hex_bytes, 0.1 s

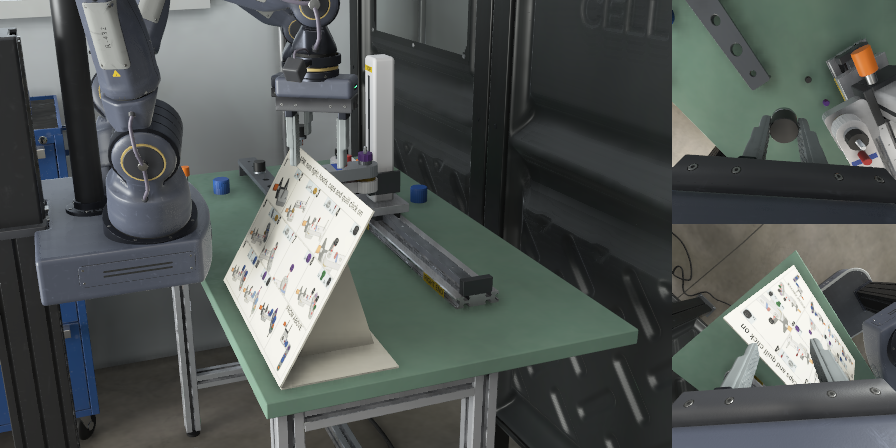R -32 333 1189, -1 100 0, -97 -1 23, 60. L -91 448 1847, -1 100 1, 95 1 -32, 30. Base. Camera 664, -1 34 94, 100 2 0

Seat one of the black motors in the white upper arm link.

8008008008008008007517588E77B780A8067C3D3F800800800
